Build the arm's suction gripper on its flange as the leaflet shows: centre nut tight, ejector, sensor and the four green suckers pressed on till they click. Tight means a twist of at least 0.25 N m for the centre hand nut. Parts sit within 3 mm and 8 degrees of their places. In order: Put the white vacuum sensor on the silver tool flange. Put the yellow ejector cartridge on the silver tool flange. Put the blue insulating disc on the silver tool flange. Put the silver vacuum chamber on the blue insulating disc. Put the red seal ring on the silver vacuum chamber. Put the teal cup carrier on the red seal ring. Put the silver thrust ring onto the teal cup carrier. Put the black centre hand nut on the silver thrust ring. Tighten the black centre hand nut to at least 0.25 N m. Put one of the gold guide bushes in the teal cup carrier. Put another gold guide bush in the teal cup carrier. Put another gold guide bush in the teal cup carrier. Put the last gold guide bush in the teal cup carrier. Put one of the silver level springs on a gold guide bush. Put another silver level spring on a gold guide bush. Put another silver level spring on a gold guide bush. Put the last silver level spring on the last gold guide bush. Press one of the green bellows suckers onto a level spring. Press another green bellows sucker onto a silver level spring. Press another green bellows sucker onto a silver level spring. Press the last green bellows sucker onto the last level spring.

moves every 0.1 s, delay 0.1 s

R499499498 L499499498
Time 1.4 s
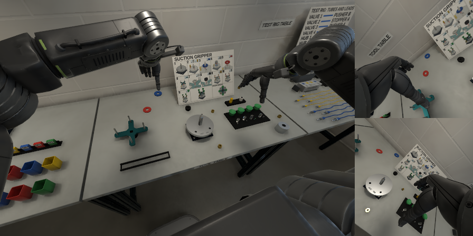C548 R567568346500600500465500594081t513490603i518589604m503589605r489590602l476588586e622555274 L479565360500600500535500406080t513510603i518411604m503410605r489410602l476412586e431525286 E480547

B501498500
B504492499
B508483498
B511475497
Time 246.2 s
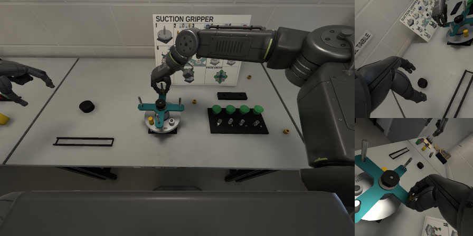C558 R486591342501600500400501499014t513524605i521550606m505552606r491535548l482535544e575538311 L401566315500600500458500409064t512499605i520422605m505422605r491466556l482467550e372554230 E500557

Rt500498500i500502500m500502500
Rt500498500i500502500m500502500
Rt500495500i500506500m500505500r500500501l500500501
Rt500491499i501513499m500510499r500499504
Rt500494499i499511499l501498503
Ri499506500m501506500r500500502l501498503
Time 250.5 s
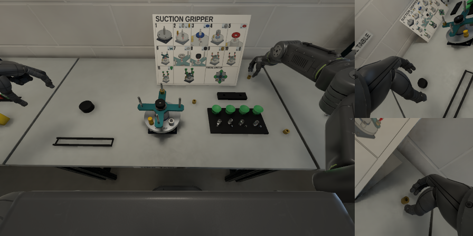C558 R600612396500600501500499600034t513516604i520562606m506562605r492533555l482533550e599551300 L401566315500600500458500409064t512499605i520422605m505422605r491466556l482467550e372554230 E500557

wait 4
R499499499
hold
R499499498
hold
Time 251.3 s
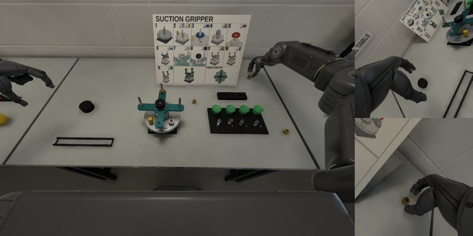C558 R600612396500600501500499600034t513516604i520562606m506562605r492533555l482533550e599551300 L401566315500600500458500409064t512499605i520422605m505422605r491466556l482467550e372554230 E500557

hold
hold
R500507499499500500500
R500514499
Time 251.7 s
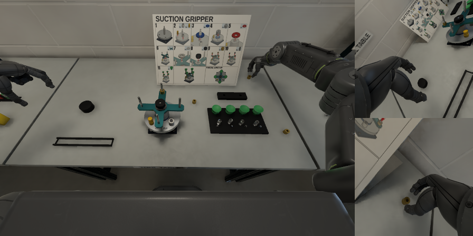C558 R600612396500600501500499600034t513516604i520562606m506562605r492533555l482533550e599551300 L401566315500600500458500409064t512499605i520422605m505422605r491466556l482467550e372554230 E500557

R500518499e491509505
R500516499
R500510499
hold
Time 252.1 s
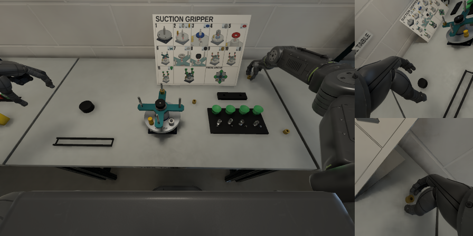C558 R600618396500600500500500600034t513516604i520562606m506562605r492533555l482533550e596554301 L401566315500600500458500409064t512499605i520422605m505422605r491466556l482467550e372554229 E500557

hold
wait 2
Rt500505500i500494500m500495500
hold
Ri500494500m500495500
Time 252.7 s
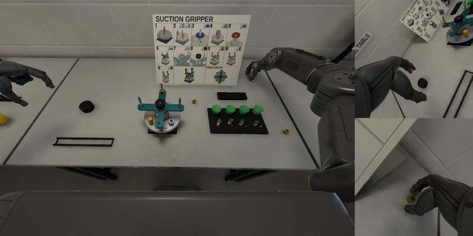C558 R600618396500600500500500600029t513518604i520559606m506560605r492533555l482533550e596554301 L401566315500600500458500409064t512499605i520422605m505422605r491466556l482467550e372554230 E500557

Rt500504500i500494500m500495500
Rt500504500i500494500m500495500
Ri500494500m500495500
Rt500504500i500494500m500495500
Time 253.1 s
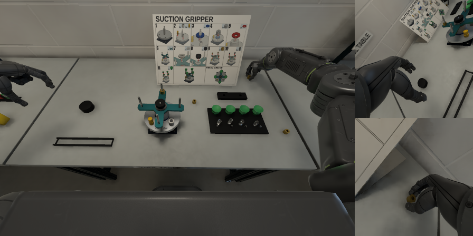C558 R600618396500600500500500600017t513523604i520552606m506554605r492533555l482533550e596554301 L401566315500600500458500409064t512499605i520422605m505422605r491466556l482467550e372554230 E500557

Rt500504500i500494500m500495500
Rt500499500i500493500
Rt500504499i499497499m500498499
Rt501509498i499497498m499497498r500500498l501500498
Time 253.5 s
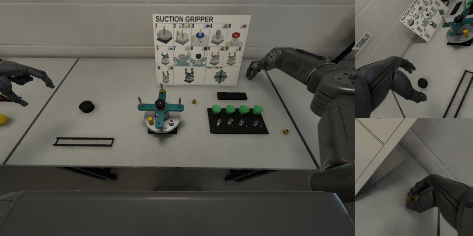C558 R600618396500600500500500600013t513523605i521547607m506550606r492533555l482533550e596554301 L401566315500600500458500409064t512499605i520422605m505422605r491466556l482467550e372554230 E500557

Rt501510497
Rt501511498i499496498m500496499r500500497
Rt501509498m500495499l500500498
R500497498i499494498r500500498l500500498
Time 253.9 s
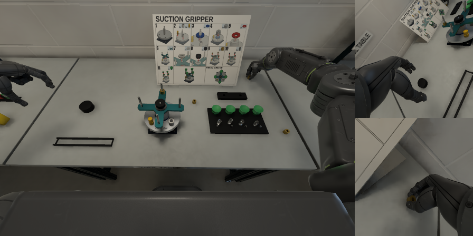C558 R600618396500600500500500600011t513525604i520547606m505551606r492533553l483533548e596554301 L401566315500600500458500409064t512499605i520422605m505422605r491466556l482467550e372554230 E500557

R500494498r500500498
R501486498500499500500
R500476499500497500500r500501498l500501498
R501465491500493500500
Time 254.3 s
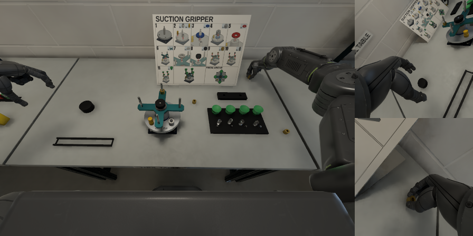C558 R600616396500600500500500600011t513525605i521546606m505550606r492533551l482533546e597552301 L401566315500600500458500409064t512499605i520422605m505422605r491466556l482467550e372554229 E500557

R501458475500490500500
R502459457500487500500t501510497m500494497r500501499l500501499
R502465442500484501500r500501499e550474449
R502471433500483501500
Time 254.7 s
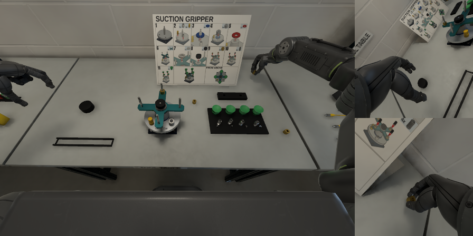C558 R601604388501600500488500599011t513525605i521546606m505550606r492535549l482534544e610544290 L401566315500600500458500409064t512499605i520422605m505422605r491466556l482467550e372554229 E500557

R502476429499482501500
R496479429499481501500
R488480431499480501500
R474480437499480501500
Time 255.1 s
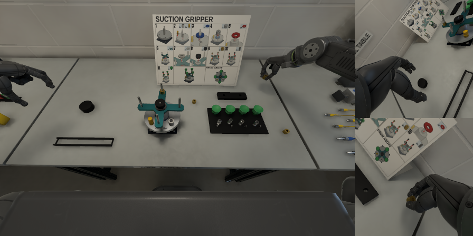C558 R600596367501600501469500595011t513525605i521546606m506550606r492535549l482535544e623542270 L401566315500600500458500409064t512499605i520422605m505422605r491466556l482467550e372554230 E500557

R460482445499480501500
R448484455499479501500
R440486463498479500500
R436487468499478500500e498492503
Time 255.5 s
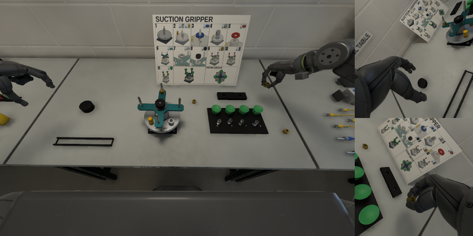C558 R588590350500600501449499586011t513525605i521546606m506550606r492535549l482535544e627543261 L401566315500600500458500409064t512499605i520422605m505422605r491466556l482467550e372554230 E500557

R434488470499478501500e496492510
R433488470499478501500e494489514
R433488470499479501500
R432488471499479501500
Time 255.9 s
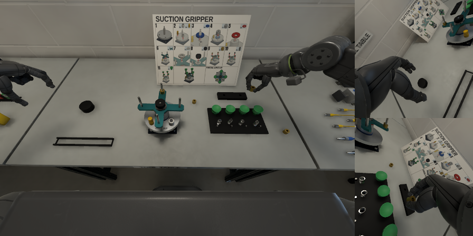C558 R567586341501600500430500571011t513525605i521546606m506550606r492535549l482535544e625540264 L401566315500600500458500409064t512499605i520422605m505422605r491466556l482467550e372554230 E500557

R432488471499479501500
R432488471499479501500
R433489471500479501500
R433489471500479501500e476483536
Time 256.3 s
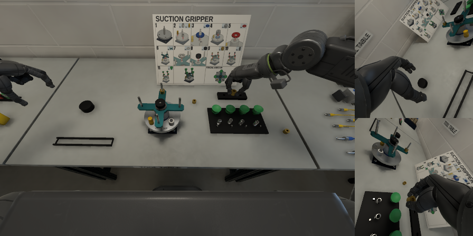C558 R545582332501600500416501554011t513525605i521546606m506550606r492535549l482535544e621535273 L401566315500600500458500409064t512499605i520422605m505422605r491466556l482467550e372554230 E500557

R433489471500479501500e472481538
R433488471499480501500e467480540
R433488471499480500500e462481541
R433488471500481501500e458482540
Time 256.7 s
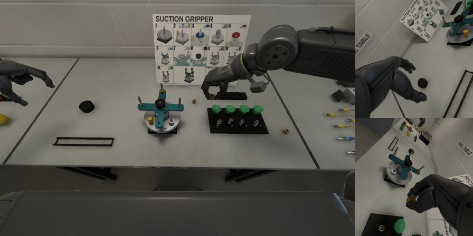C558 R524579323501600500406501533011t513525605i521546606m506550606r492535549l482535544e611529286 L401566315500600500458500409064t512499605i520422605m505422605r491466556l482467550e372554230 E500557

R432488471500481501500e453482539
R433489470500482501500
R433489470500483501500
R439492473499486501500
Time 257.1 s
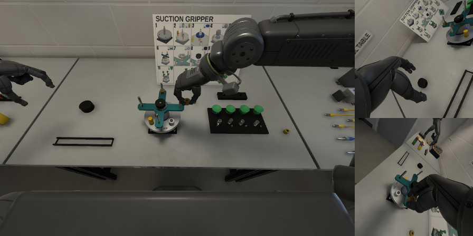C558 R502575314501600500401501513010t513525605i521546606m506550606r492535549l482535544e595523298 L401566315500600500458500409064t512499605i520422605m505422605r491466556l482467550e372554230 E500557

R449497477499488501500
R464502483500492501500e465495516
R480505489
R491505494500498501500
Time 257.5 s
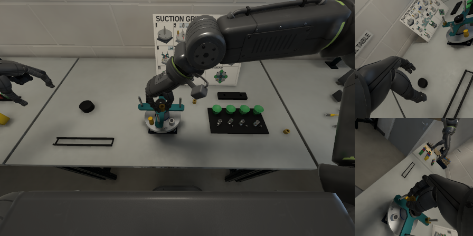C558 R487574307501600500400501501010t513525605i521546606m506550606r492535549l482535544e583521304 L401566315500600500458500409064t512499605i520422605m505422605r491466556l482467550e373554230 E500557

R498504497
R500503499
hold
hold
